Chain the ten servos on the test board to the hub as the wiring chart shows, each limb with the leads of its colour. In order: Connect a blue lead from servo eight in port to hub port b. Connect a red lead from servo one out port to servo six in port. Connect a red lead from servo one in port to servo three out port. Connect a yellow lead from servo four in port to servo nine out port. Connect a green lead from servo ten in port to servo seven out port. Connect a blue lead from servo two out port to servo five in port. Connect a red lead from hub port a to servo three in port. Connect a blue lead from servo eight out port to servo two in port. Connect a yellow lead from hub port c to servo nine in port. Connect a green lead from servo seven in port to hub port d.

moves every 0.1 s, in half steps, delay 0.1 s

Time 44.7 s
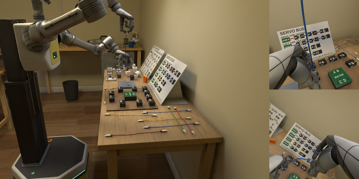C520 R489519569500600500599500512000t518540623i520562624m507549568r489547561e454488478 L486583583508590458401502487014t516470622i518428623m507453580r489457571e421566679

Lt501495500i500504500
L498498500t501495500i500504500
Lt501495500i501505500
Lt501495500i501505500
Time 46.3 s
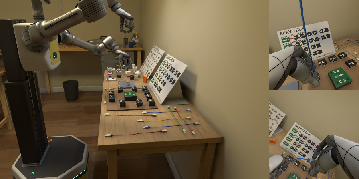C520 R489519569500600500599500512000t518540623i520562624m507549568r489547561e454488478 L486583584508590458401502487000t518460622i519437623m507453571r489456563e421566679

R501518480510500501500t506521490 L496460530504500503500t503473486
R501526474516500502500t506521490 L495442542508500503500t503473486r499499499
R500536468520500503500t506521490 L495426554510500503500t503473486m500499499r499499499e499428540
R502544466522500503500t506521490 L494418558512500504500t503473486
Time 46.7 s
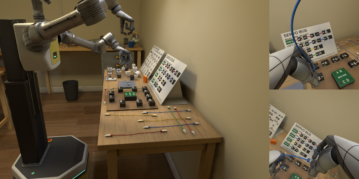C520 R489523566499600506599500512000t518540623i520562624m507549568r489547561e453492472 L486576589507591460401502487000t518460622i519437623m507452568r489455561e421560683

R502558470526500503500t506521490 L496410548516502504500t503473486
R501570480528500504500t506521490 L496408532520502505500t503473486
R499586490532498504500t506521490 L499404508524500505500t503473486
R498598500534498504500t506521490e484592452 L501402490526500505500t503473486
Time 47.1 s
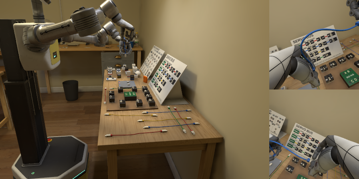C520 R490534561497597524599500512000t518540623i520562624m507549568r489547561e450504459 L485558600505595469401501488000t518460622i519437623m507451568r488454560e423543688

R497604510536500505500t506521490e485598462 L501402476528500506500t503473486
R493604521536500505500t506521490 L501406474528500504500t503473486e543388449
R491600535536500505500t506521490 L500416472524500503500t503473486e528378453
R490592545534500504500t506518492i503482489 L499426474520500503500t503473486e513380461
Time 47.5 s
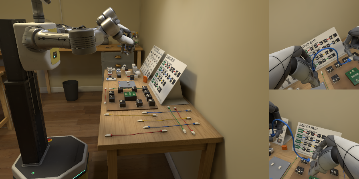C520 R490555564494589546599500513000t518540623i520562624m507549568r489547561e447523450 L486540597501599487401500487000t518460622i519437623m507451568r488454560e432522679

R492578547530502504500t506515493i502485491r500500499 L499442478514500502500t503473486e509410463
R492562543524502503500t504510496i502490495 L500458482510500501500t503473486e506438471
R494540531518500502500t501504499i501496499r499500500 L500474488506500501500t503473486e502462482
R495520520510500499500t500499500i499501500r500500501 L499484494504500499500t503473486e502480488
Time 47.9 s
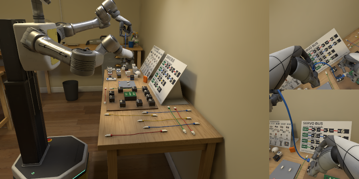C520 R488572574491576564599501513000t518540623i520562624m507549568r489547560e446547453 L486527592499600499401499487000t518460622i519437623m507451568r488454560e434500671

R495508509 Lt503473486e503498494
Rt500499500i500502500 Lt503473486
Rt500496499i500503500m500499503r500499502 L498498502t503473486
Rt499493499i499506500m500498507r500497506 Lt503473486
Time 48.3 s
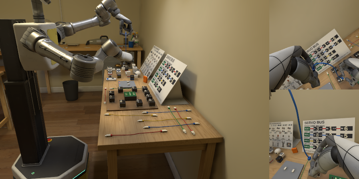C520 R488573576491575566599500513001t518539623i519563624m507549568r489547561e445550453 L486526592500600501401500487000t518460622i519437623m507451568r488454560e434499670

R500498500m500498508r500497507 Lt503473486
Rm500500507r500498506 Lt503473486
Rm500501505r500500504 Lt503473486
Rt500498500i500502500r500500503 Lt503473486
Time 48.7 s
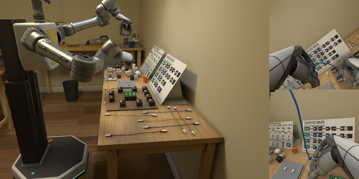C520 R488573576491575566599500513009t517533622i518569624m507546576r489543568e445550453 L486526592500600500401500487000t518460622i519437623m507451568r488454560e434499671

R497496496496500499500t499496500i499503500m500500502 Lt503473486
R495494491490500499500t500498500i500502500 Lt503473486
R494490483480500497500t499497500i499503500 Lt503473486
R493488479472500496500 Lt503473486
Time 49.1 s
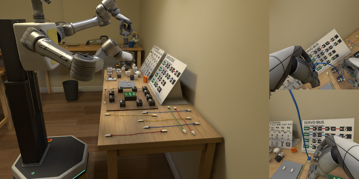C520 R488573574492577564599500513014t516530622i518572624m507547580r489543571e446548453 L486526592500600500401500487000t518460622i519437623m507451568r488454560e434499671

R495486477470500496500 Lt503473486
R495486477470500496500 Lt503473486
R494490481476500497500 Lt503473486
R495492489484500498500 Lt503473486
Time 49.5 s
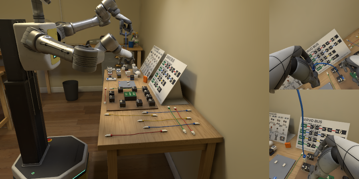C520 R487572569494587548599500513017t516528622i517574624m507547580r489543571e449538454 L486526592500600500401500487000t518460622i519437623m507451568r488454560e434499671

R497496496 Lt503473486
Lt503473486
Lt503473486
Lt503473486
Lt503473486
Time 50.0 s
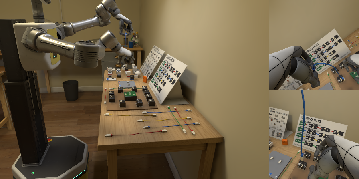C520 R487571567495591542599500513017t516528622i517574624m507547580r489543571e450535455 L486526592500600500401500487000t518460622i519437623m507451568r488454560e434499671

Lt503473486
Lt503473486
R497498504 Lt503473486
Lt503473486
Lt503473486
Lt503473486
Lt502473486
Lt502473486i505524485
Lt502473486
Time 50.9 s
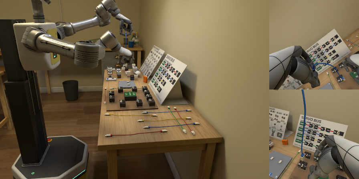C520 R487571568495591542599500513017t516528622i517574624m507547580r489543571e450535455 L486526592500600500401500487000t518460622i519437623m507451568r488454560e434499671

Lt503473486
Lt503473486
Lt503473486
R497500504498500502500 Lt503473486
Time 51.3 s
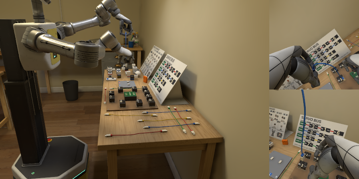C520 R487571568495591542599500513017t516528622i517574624m507547580r489543571e450535455 L486526592500600500401500487000t518460622i519437623m507451568r488454560e434499671

R498502512494500503500 Lt503473486
R501506524489500507500 Lt503473486
R503510537485502510500 Lt503473486
R500514544485504510500 Lt503473486
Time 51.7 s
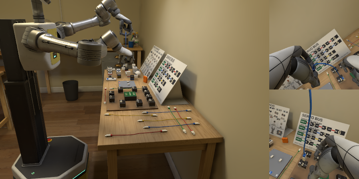C520 R488573571490593536599506512017t516528622i517574624m507547580r489543571e454533462 L486526592500600500401500487000t518460622i519437623m507451568r488454560e434499671

R498514544489502507500 Lt503473486
R495512536 Lt503473486
R495506524498500502500e512500530 Lt503473486
R494502511e506500515 Lt503473486
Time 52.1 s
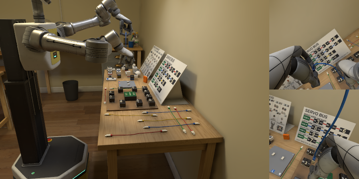C520 R487575578487594531599510511017t516528622i517574624m507547580r489543571e458533470 L486526592500600500401500487000t518460622i519437623m507451568r488454560e434499671

Re503500508 Lt503473486
R498500500 Lt503473486
Lt503473486
Lt503473486
Lt503473486
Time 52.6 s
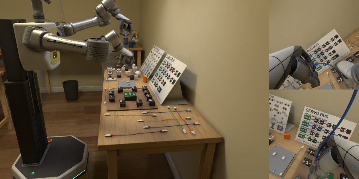C520 R487576579487594531599510511017t516528622i517574624m507547580r489543571e459533472 L486526592500600500401500487000t518460622i519437623m507451568r488454560e434499671

Lt503473486
Lt503473486
Lt503473486
Lt503473486
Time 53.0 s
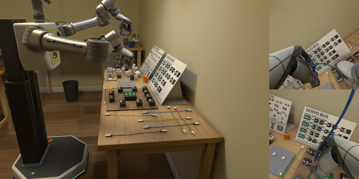C520 R487576579487594531599510511017t516528622i517574624m507547580r489543571e459533472 L486526592500600500401500487000t518460622i519437623m507451568r488454560e434499671

Lt503473486
Lt503473486
R498498500500502498500 Lt503473486
R499496496501506494500 Lt503473486
R497496494501510490500 Lt503473486
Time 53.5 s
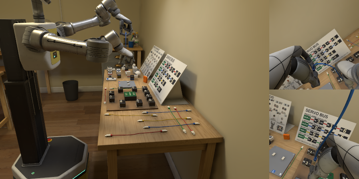C520 R487576579488594531599509510017t516528622i517574624m507547580r489543571e459533472 L486526592500600500401500487000t518460622i519437623m507451568r488454560e434499671

R497496496501508492500 Lt503473486
R496498499 Lt503473486
Lt503473486
Rt500501500i500498500 Lt503473486
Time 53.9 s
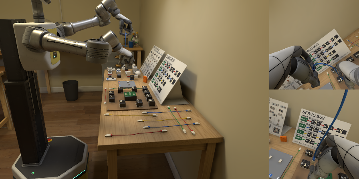C520 R487575578494595532600505505017t516528622i517574624m507547580r489543571e458534471 L486526592500600500401500487000t518460622i519437623m507451568r488454560e434499671

Rt501505500i501495500 Lt503473486
Ri501495500 Lt503473486
Rt501505500i501495500 Lt503473486
Rt501504500i501495500 Lt503473486
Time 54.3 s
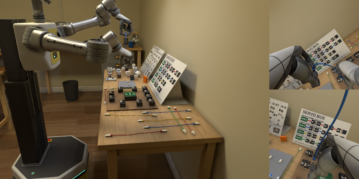C520 R487575578494595532600505505010t517532622i518569624m507547580r489543571e458534472 L486526592500600500401500487000t518460622i519437623m507451568r488454560e434499671

Rt501504500i500495500 Lt503473486
Rt501504500i500495500 Lt503473486
Rt500504500i500495500 Lt503473486
Rt500501500i500497500 Lt503473486
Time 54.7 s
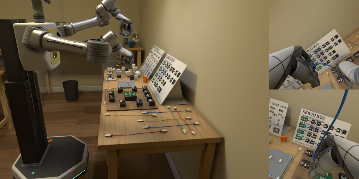C520 R487575578494595532600505505003t517537622i519564624m507547580r489543571e458534472 L486526592500600500401500487000t518460622i519437623m507451568r488454560e434499671

Rt501508497i502491495m500500499r500500499 Lt503473485
Rt502518492i504482488m500500497r500500497 Lt503473485
Rt503527488i506475483m500500496 Lt503473486
Rt503526488i505477485r500500497 Lt503473486
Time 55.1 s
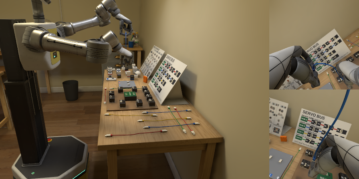C520 R487575578494595532600505505000t518538621i519561623m507547578r489544569e458534472 L486526592500600500401500487000t518460622i519437623m507451568r488454560e434499671

Rt503526488i505476485m500500497r500500497 Lt503473486
Rt502526488m500500497r500500497 Lt503473486
Rt503525488m500500497r500500497 Lt503473486
Rt503525488m500500497r500501497 Lt503473486
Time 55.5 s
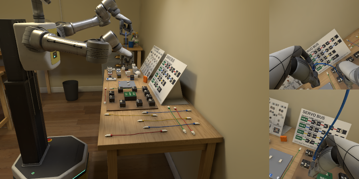C520 R487575578494595532600505505000t518539622i519562623m507547574r489544565e458534472 L486526592500600500401500487000t518460622i519437623m507451568r488454560e434499671

R498498498t503525488m500500497r500501497 Lt503473486
R501500490t503525488m500500497r500501497 L499504494498500500500t503473486
R507500479t503525488m500501497r500501498 L502514486494500499500t503473486
R517502460502500500500t503525488r500501499 L510530473490498499500t503473485
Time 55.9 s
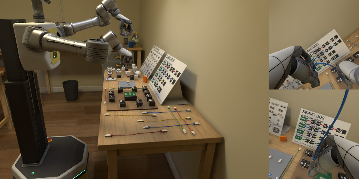C520 R488576576494595532600505505000t518539622i519562623m507547569r489545561e458534470 L487527591500600499401500487000t518460622i519437623m507451568r488454560e435500670

R526504439504500499500t503525488r500502499e473498444 L515544464486498498500t503473485
R535508420506500499500t503525488m500501499e461498426 L521558450482498498500t503473486
R540508408506498499500t503525488e452494417 L524568443478496497500t503473486
R543508403506498499500t503525488 L524572441476496497500t503473486
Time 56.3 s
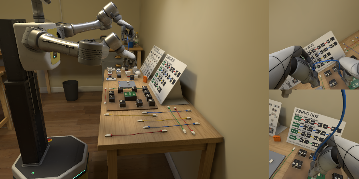C520 R494577564494594535600504506000t518539622i519562623m507549568r489547560e453534460 L490536582501599489401499486000t518460622i519437623m507451568r488454560e438507668

R543508401t503525488 L524574441476496497500t503473485
R543506401504500499500t503525488 L524574441474496495500t503473485
R543508405506498499500t503525488 L524574441474496495500t503473486
R540514412506498497500t503525488e458490454 L521574446476498495500t503473486
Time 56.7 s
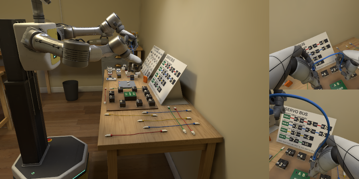C520 R504579541494592539600503507000t518539622i519562623m507549567r489547560e439532441 L497553567504596471402498483000t518460622i519437623m507451568r488454560e442525661

R535526420504500497500t503525488e462498463 L520574452480498497500t503473486
R524546441t503525488e477514479 L515576466484498498500t503473485
R517564460502500500500t503525488 L509578477488498496500t504473485e495562489
R509582481502500500500t503525488 L503576490t504473486
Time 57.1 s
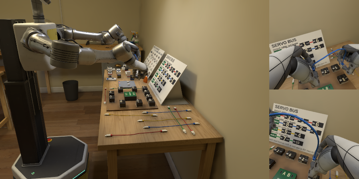C520 R510586529495591540600502508000t518539622i519562623m507549567r489547560e433531435 L500567559505592461402497482000t518460622i519437623m507451568r488454560e443536657

R501590494t503525488 L500568498t504473486
R496590501t503525488 L496558501t504473486
R496578503t503526488 L498542502t504473486
R498560502t503526488 L498524502t504473486
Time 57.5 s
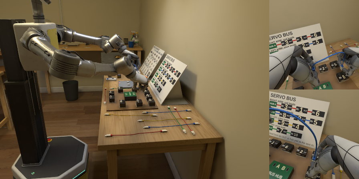C520 R511604527495591541600502508000t518539622i519562623m507549567r489547560e432542436 L501580558506591460402498482000t518460622i519437623m507451568r488454560e441546657

R496544501t503525488 L498508502t504473486
R498528502t503525487 Lt504473486
R498518502t503525487 Lt504473486
Rt503525487 Lt504473486
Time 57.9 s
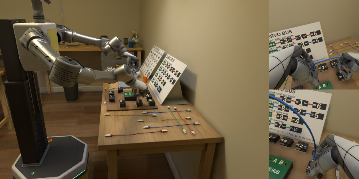C520 R511613527495591541600502508000t518539622i519562623m507549567r489547560e431549437 L501583558506591460402498482000t518460622i519437623m507451568r488454560e441549657

Rt503525488 Lt504473486
Rt503525488 Lt504473486
Rt503525488 Lt504473486
Rt503525488 Lt504473486
Rt503525488 Lt504473486
Rt503525488 L497498504t504473486
R497498504t503525488 Lt504473486
Rt503525488 Lt504473486
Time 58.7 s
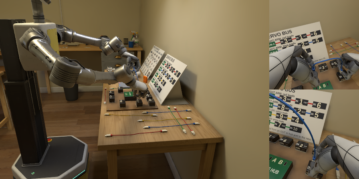C520 R511614527495591541600502508000t518539622i519562623m507549567r489547560e431550437 L501583558506591460402498482000t518460622i519437623m507451568r488454560e441549657

Rt504525488 Lt504473486
Rt504525488 Lt504473486
Rt504525488 Lt504473486
R498502502500502500500t504525488 Lt504473486
R498512502500506498500t504525488 Lt504473486
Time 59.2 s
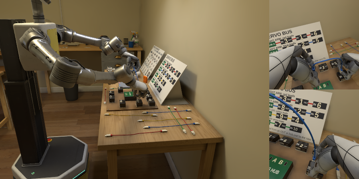C520 R511614528495591541600502508000t518539622i519562623m507549567r489547560e431550437 L501583558506591460402498482000t518460622i519437623m507451568r488454560e441549657

R498518502500506498500t504525488 Lt504473486
R498514502t504526488 Lt504473486
R498506502500502500500t504526488 Lt504473486
R496508501t504525488 Lt504473486
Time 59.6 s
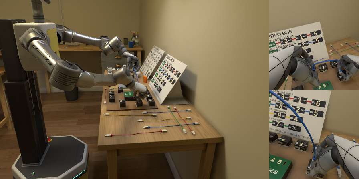C520 R511616528497591542600501504000t518539622i519562623m507549567r489547560e431554438 L501583558506591460402498482000t518460622i519437623m507451568r488454560e441549657

R496512501t504525488 Lt504473486
R496514501t504525488 Lt504473486
Rt504525488 Lt504473486
R496514501t504525488 Lt504473486
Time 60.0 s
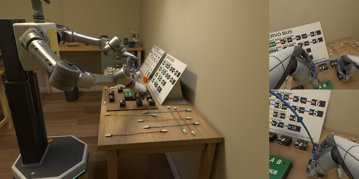C520 R511617528497591542600501504000t518539621i520562623m507549567r489547560e431554438 L501583558506591460402498482000t518460622i519437623m507451568r488454560e441549657

R496514501t504525489 Lt504473486
R496516501t503525489 Lt504473486
Rt503525489 Lt504473486
Rt503525489 Lt504473486
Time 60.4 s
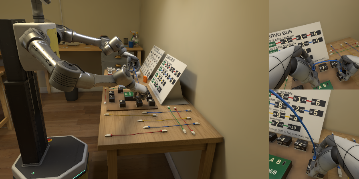C520 R512617528497591542600501504000t518539621i520562623m507549567r489547560e431555438 L501583558506591460402498482000t518460622i519437623m507451568r488454560e441549657

R494512501t503525489 Lt504473486
Rt504525489 Lt504473486
Rt504525489 Lt504473486
R494508501t504525489 Lt504473486
R494500501t504525489 Lt504473486
R494494501t504525489 Lt504473486
R494492501t504525488 Lt504473486
R494490501t504525488 Lt504473486
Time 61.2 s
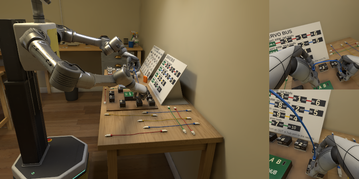C520 R511617528497591542600501504000t518539621i520562624m507549567r489547560e431554438 L501583558506591460402498482000t518460622i519437623m507451568r488454560e441549657

Rt504525488 Lt504473486
Rt504524488 Lt504473486
Rt504525488 Lt504473486
R500500502t504525488 Lt504473486
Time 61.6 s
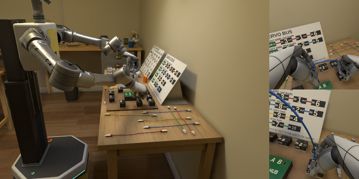C520 R511616527497591542600501504000t518539622i519562624m507549567r489547560e430554438 L501582558506591460402498482000t518460622i519437623m507451568r488454560e441548657

R500496502t504525488 Lt504473486
R498488502t504525488 L498496502t504473486
R498476502t504525488 L498492502t504473486
R498460502t504525488 L498486502t504473486
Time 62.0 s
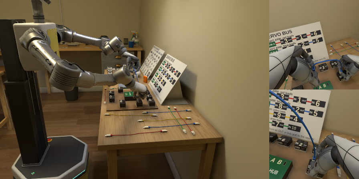C520 R511616528497591542600502504000t518539622i519562624m507549567r489547560e431553438 L501583558506591460402498482000t518460622i519437623m507451568r488454560e441548657

R498444502t504525488 L496484501t504473486
R498428502t504525488 L496478501t504473486
R498414502t504525488 L497474504t504473486
R497402504t504525488e511434495 L497470504t504473486e506476501
